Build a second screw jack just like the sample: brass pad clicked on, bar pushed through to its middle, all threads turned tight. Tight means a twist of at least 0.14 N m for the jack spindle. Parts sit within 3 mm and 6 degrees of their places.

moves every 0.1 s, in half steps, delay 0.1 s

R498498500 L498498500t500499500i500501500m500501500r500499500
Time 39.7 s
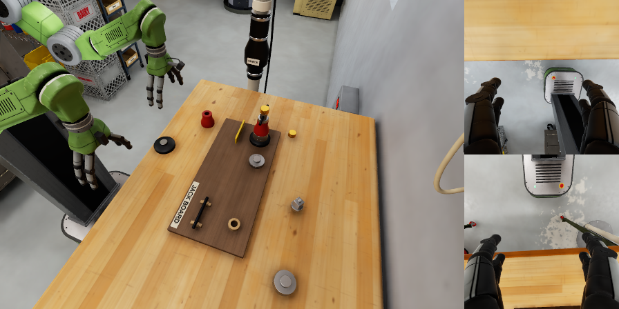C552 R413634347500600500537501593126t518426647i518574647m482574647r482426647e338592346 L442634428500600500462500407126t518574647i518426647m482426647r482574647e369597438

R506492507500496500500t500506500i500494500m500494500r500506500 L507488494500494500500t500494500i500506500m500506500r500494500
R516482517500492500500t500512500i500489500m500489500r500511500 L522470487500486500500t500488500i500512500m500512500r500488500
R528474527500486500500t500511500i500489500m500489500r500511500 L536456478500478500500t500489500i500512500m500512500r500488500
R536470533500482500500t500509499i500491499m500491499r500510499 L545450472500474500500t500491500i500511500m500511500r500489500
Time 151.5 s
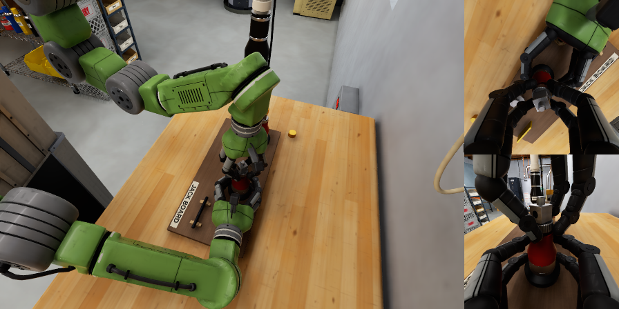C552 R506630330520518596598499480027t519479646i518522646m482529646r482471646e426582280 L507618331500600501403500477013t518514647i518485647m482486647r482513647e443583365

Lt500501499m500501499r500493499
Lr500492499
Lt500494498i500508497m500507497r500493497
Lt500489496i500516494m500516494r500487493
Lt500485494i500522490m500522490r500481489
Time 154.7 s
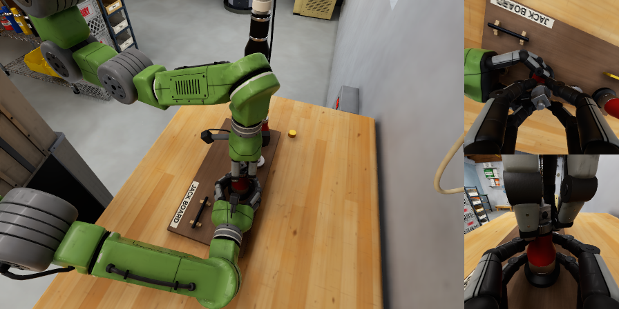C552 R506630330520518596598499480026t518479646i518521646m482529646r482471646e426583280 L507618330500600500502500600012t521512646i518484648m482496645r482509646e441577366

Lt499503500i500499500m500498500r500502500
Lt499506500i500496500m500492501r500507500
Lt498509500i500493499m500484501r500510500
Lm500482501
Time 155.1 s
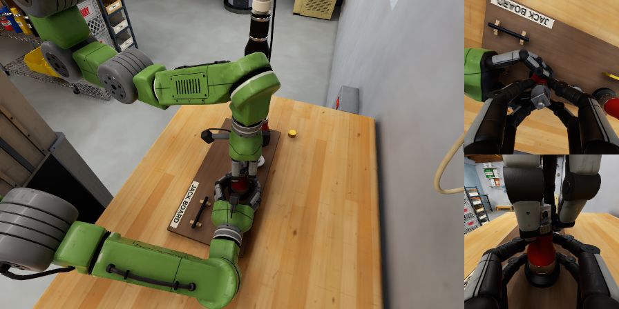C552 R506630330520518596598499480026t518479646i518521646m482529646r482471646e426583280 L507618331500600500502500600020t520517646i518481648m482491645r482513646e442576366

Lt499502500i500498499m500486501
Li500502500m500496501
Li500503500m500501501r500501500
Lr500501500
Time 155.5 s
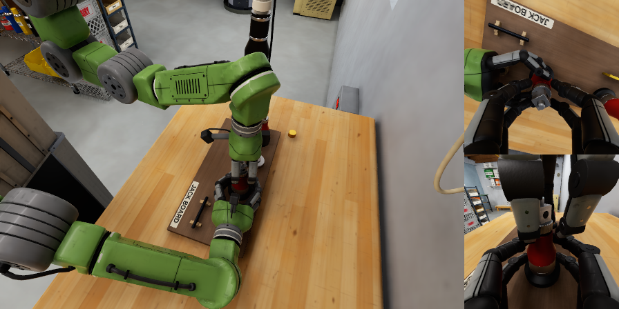C552 R506630330520518596598500480026t518479646i518521646m482529646r482471646e426583280 L507618331500600500502500600028t519521646i518477647m482476646r482520647e442576366

Lm500502500
hold
L498500502500496500500
L498498502500464500500
L498498502500426500500
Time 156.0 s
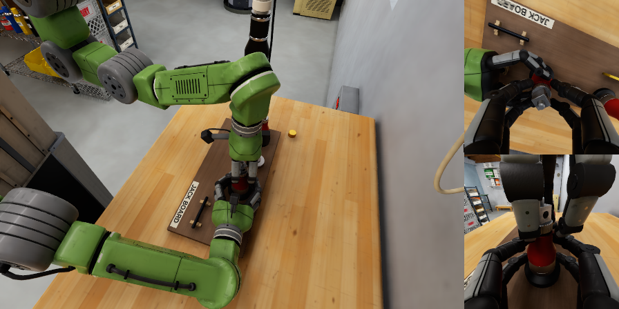C552 R506630330520518596598500480026t518479646i518521646m482529646r482471646e426583280 L507618331500600500501500600026t519521646i518479647m482479647r482520647e442576366

L498498502500406500500
L498498502500402500500e506512498
L498496500500404500500e504502500
L498496500500402500500e502498500
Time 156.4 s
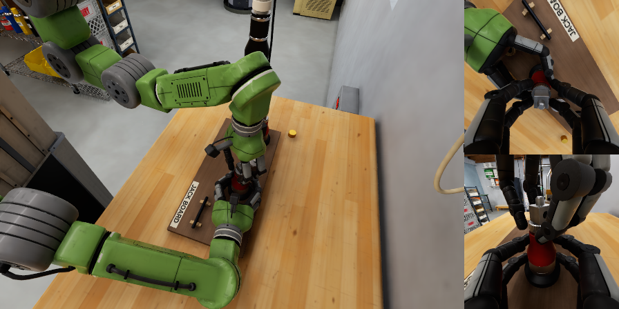C552 R506630330520518596598500480026t518479646i518521646m482529646r482471646e426583280 L507618331500600500443499582025t519521646i518479647m482479647r482520647e443580366

L498498500500402498500e500500500
L498498500500402498500e502500500
L496498502500402500500
L498498502500406500500
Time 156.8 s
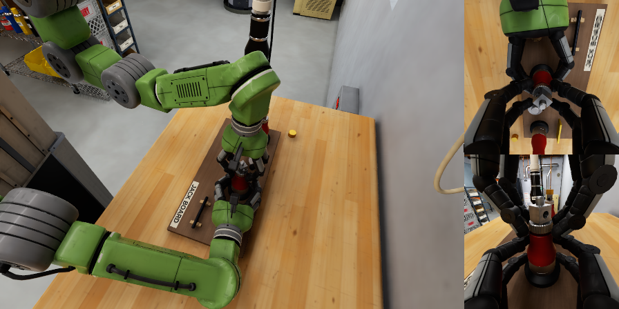C552 R506630330520518596598500480026t518479646i518521646m482529646r482471646e426583280 L507618331500600500403500525025t519521646i518479647m482479647r482520647e443579365

L498500502500438500500
L498498500
hold
L498498500500500500500
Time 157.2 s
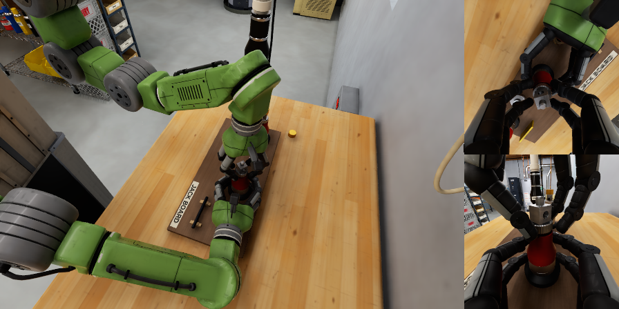C552 R506630330520518596598500480026t518479646i518521646m482529646r482471646e426583280 L507618331500600500402500479025t519521646i518479647m482479647r482520647e443581365

hold
Lt500498500i500503500m500502500r500498500
L498500502t500495500i500505500m500505500r500495500
Li500505500
Lt500495500i500505500m500505500r500495500
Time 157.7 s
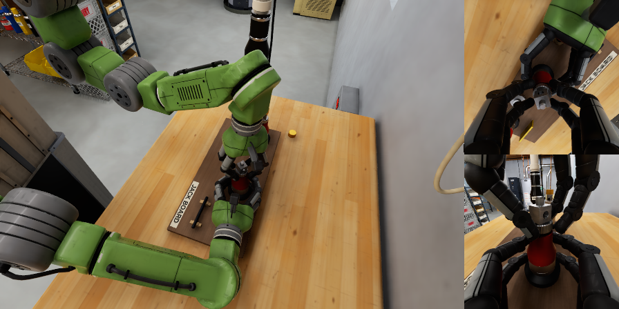C552 R506630330520518596598500480026t518479646i518521646m482529646r482471646e426583280 L507617331500600500402500479021t519519646i518481647m482481647r482519647e443581365

Lt500495500i500505500m500505500r500495500
Lt500498500i500505500m500505500r500495500
Lt500501500i500506500m500505500r500495500
Li500501500m500505500r500499500
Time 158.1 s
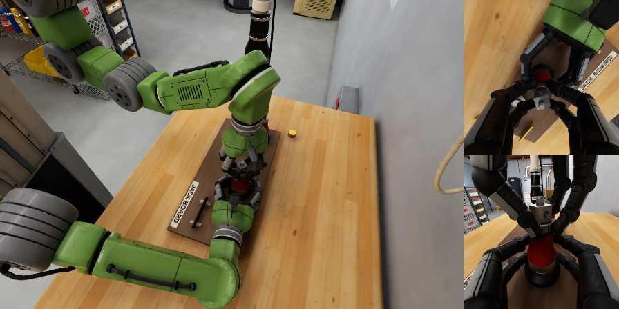C552 R506630330520518596598500480026t518479646i518521646m482529646r482472646e426583280 L507617331499600500402500479012t519514647i518486647m482487647r482514647e443581365

Lt500499500i500503499m500501500r500498499
Lt500493497i500509496m500506497r500491496
Lt500487495i500517492m500513493r500483492
Lt500485493i500522489m500518490r500479490
Li500521490m500517492
Lt499488495
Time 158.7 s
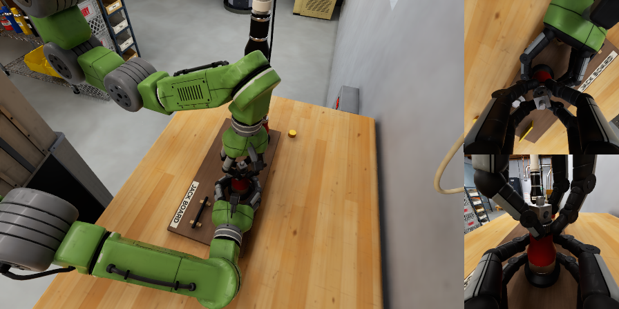C552 R506630330520518596598500480026t518479646i518521646m482529646r482471646e426583280 L507618331500600500402500479007t520511645i518488646m482492645r482509646e443582365

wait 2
L498498500500538500500
L498498500500576500500
L496496500500594500500
L496498500500594500500
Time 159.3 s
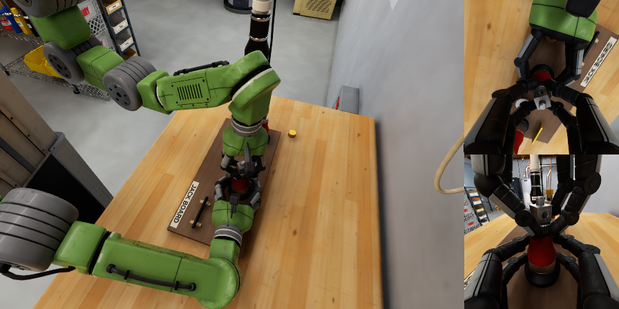C552 R506630330520518596598500480026t518479646i518521646m482529646r482471646e426583280 L507618330500600500400500506006t520511645i518489647m482493645r482510646e443581365

L498498500500594500500
L498496502500594500500
L498496502500594500500
Rt500514494 L498496500500594500500e502490500
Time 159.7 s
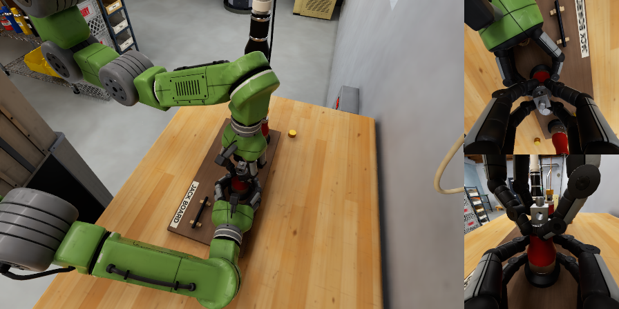C552 R506630330520518596598500480026t518479646i518521646m482529646r482471646e426583280 L507618330500600500421500562006t520510645i518489647m482493645r482509646e442577366

L498496500500594500500e502496498
L498496502500594500500e502498498
L498496502500594500500
L498496502500594500500e500496498
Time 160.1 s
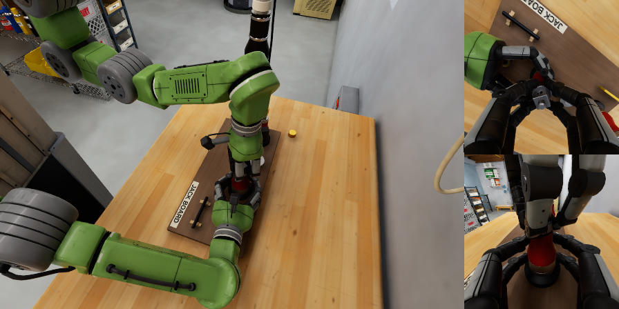C552 R506630330520518596598500480026t519479646i518521646m482529646r482472646e426583280 L507618330500600500479500598006t520510645i518488647m482492645r482509646e441576366

Re506496498 L498496502500594500500e504504498
L498496500500594500500
L498498500500594500500e500496498
L498498502500594500500e500500498
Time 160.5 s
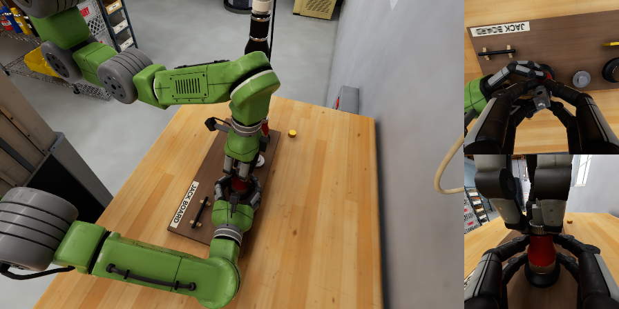C552 R506630330520518596598499480026t519479646i518522646m482529646r482472646e426582280 L507618330500600500545500589006t520510645i518488647m482492645r482509645e442576366

L498496502500594500500e500502498
L498496502500594498500e498500500
L498496502500594498500e498500500
L498496502500594500500e500498500
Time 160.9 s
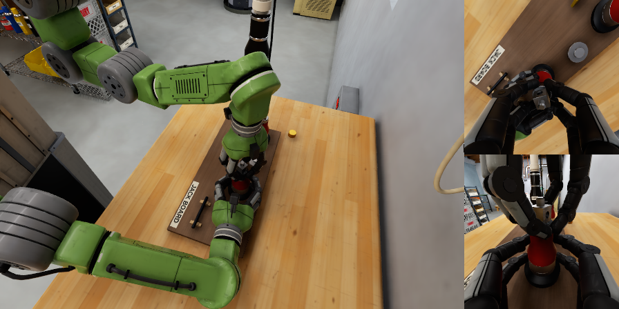C552 R506630330520518596598499480026t519479646i518522646m482529646r482471646e426582280 L507618330499600500592500540006t520510645i518488647m482492645r482509646e442576366

L498496502500594500500e500498498
L496496500500594500500e500502500
L496498500500596500500
Re504500500 L498498500498596500500e500500500
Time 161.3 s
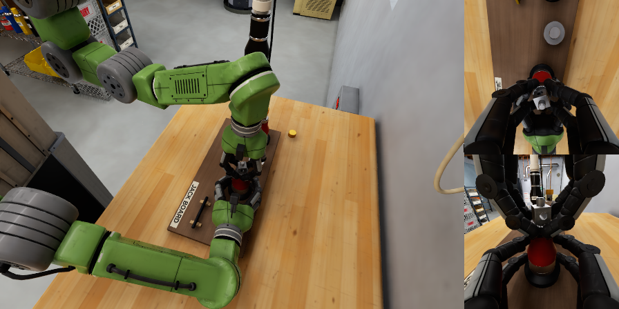C552 R506630330520518596598499480026t519479646i518522646m482529646r482471646e426582280 L506618331500600500596500473006t520510645i518488647m482492645r482509646e441576366

L498498502498594500500e500504500
L498498502500594500500e500504500
L496498502500594500500e498500500
L496498502500594500500e498500500
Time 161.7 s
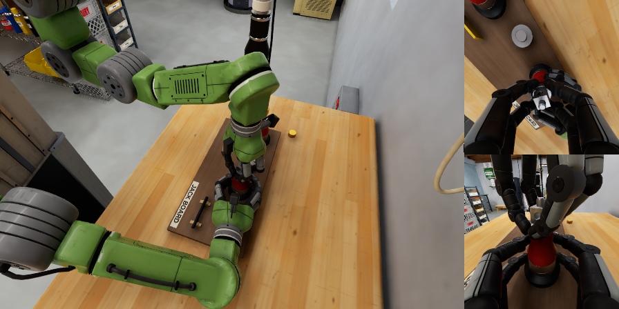C552 R506630330520518596598499480026t519480646i518522646m482529646r482472646e426582280 L507618331500600500550500413006t520510645i518488647m482492645r482509645e441576366

L498498502498594500500e500502500
L498498502498588500500
L498498502500556500500e500496500
L496498500500522500500
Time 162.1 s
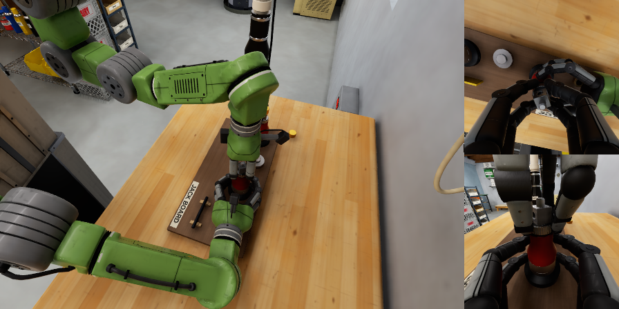C552 R506630330520518596598499480026t519479646i518522646m482529646r482472646e426582280 L507618331500600500485500401006t520510645i518488647m482493645r482509645e441576366

hold
hold
Lt499490495r500483492
Lt499496498i500512494m500507496r500491496
Lt499508500i500496498m500491500r500507500
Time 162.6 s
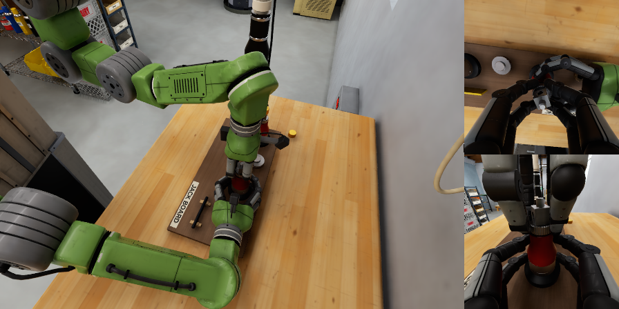C552 R506630330520518596598499480026t519479646i518522646m482529646r482472646e426582280 L507618331500600500476500403006t520510645i518488647m482493645r482509645e441576366

Lt499517501i500485499m500481501r500517501
Lt499517501i500483500m500479502r500520501
Lt499512501i500485501m500483502r500516501
L498498502t500504501i500494501m500493501r500507501
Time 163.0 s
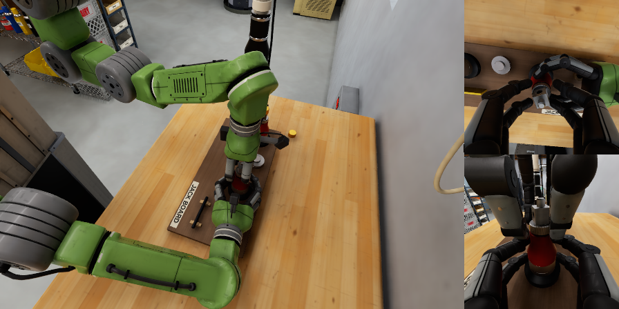C552 R506630330520518596598499480026t519480646i518522646m482529646r482472646e426583280 L506618330500600500476500403031t519525646i518477646m482478646r482522646e441576366

Lm500499500r500501500
Lt500499500i500501500
Lr500499500
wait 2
L500482500e506494496
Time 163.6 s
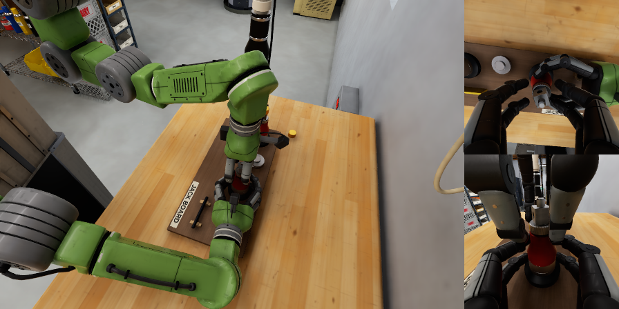C552 R506630330520518596598499480026t519480646i518522646m482529646r482472646e426582280 L506618331500600500476500403040t519528647i518472647m482472647r482528647e441576366

L502464500e510484494
L506456500e516480493
L512462499500498500500
Rt500509496i500490498m500488498r500513497 L528472495500490500500
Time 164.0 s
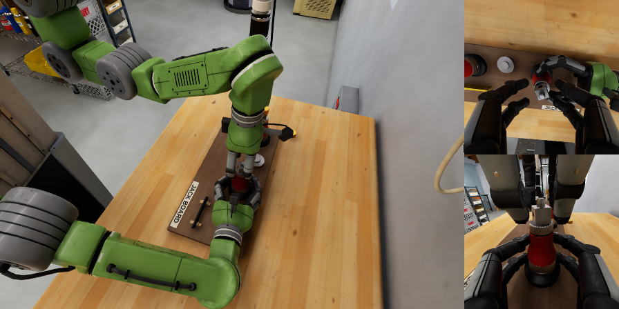C552 R506630330520518596598499480026t519480646i518522646m482529646r482472646e426582280 L508611331500600500476500403040t519528647i518472647m482472647r482528647e442573366

Rt500511496i500488497m500486497r500515496 L544478492500484500500
Rt500512495i500485496m500484496r500517496 L557482489500480500500e555474479
Rt500513495i500483494m500481495r500519495e504502500 L563486489500478500500e555468481
L558494497500476498500e549476486
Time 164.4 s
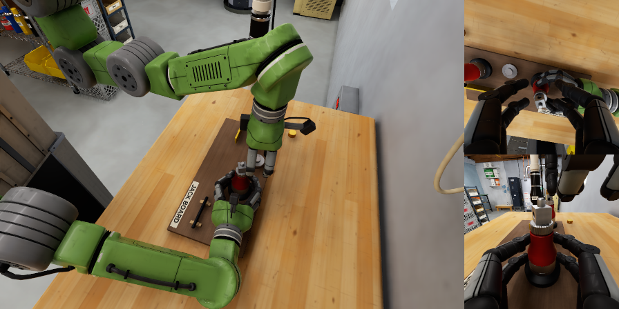C552 R506630330520518596598499480026t519480646i518522647m482529646r482472646e426582280 L518607328499600500488500401040t519528647i518472647m482472647r482528647e451568362

L548498506500476498500e538492494
L543500516498476498500e534498500
L545502524498474498500
R500498502500498500500 L547506530500472498500
